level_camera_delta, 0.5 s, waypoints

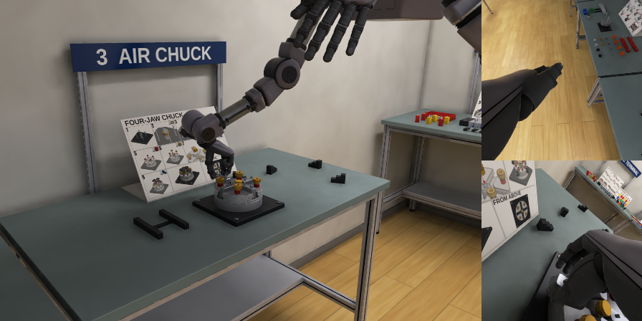R -75 471 1346, -1 100 -1, 73 1 68, 32, tips 15 23 124, 23 71 125, 5 70 125, -11 40 66, -27 38 59. L 141 8 721, -16 87 47, 48 -35 80, 29, tips 55 -104 74, 30 -143 97, 5 -154 102, -20 -144 98, -44 -120 88. Base. Camera 1410, 0 30 95, 100 -1 0

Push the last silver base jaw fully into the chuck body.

R526502506501500499500t500500500i500500500m500500500r500500499l500500499 L500500500500500500499t500500500i500500501m500500500r500500500l500498497 B500500500
